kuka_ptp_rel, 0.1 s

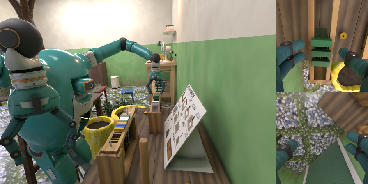R joints 79 124 -63 120 113 -84 -29, 311 -462 293, 0 0 -100, 68 74 0, 84, tips 0 -51 145, 12 50 147, -12 50 147. L joints 113 85 -111 100 -74 67 -146, 473 377 179, 0 0 -100, -100 -5 0, 58, tips 0 38 145, 12 -37 147, -12 -38 146. Torso joints 455. Base. Camera 589 -726 504, -21 94 -28, 98 20 -6

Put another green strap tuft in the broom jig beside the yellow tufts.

R: PTP_REL {A1 -0.01, A2 -0.05, A3 0.01, A4 -0.03, A5 -0.02, A6 -0.02, A7 0.03}
R: GRIP(84.1)
L: PTP_REL {A1 -0.93, A2 -0.38, A3 -0.12, A4 -0.11, A5 -0.42, A6 -0.98, A7 0.14}
